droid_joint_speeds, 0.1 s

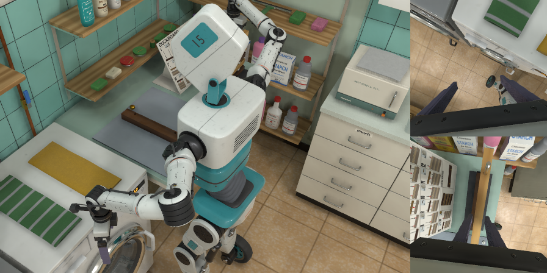R joints 138 78 -125 66 -87 104 72, 390 -633 1082, 0 -1 -100, -100 -6 0, 36. L joints 55 136 -78 130 100 -64 35, 150 517 947, 0 0 -100, 64 -77 -1, 128. Torso joints 387. Base. Camera -519 990 2254, 38 -60 -71, -82 -57 5

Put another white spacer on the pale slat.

[0.07, -0.06, 0.07, -0.07, -0.02, 0.14, -0.02, 0.72, 0.00, 0.01, 0.00, 0.01, 0.00, 0.00, 0.00, 0.00, 0.000, 0.000, 0.000, 0.00]
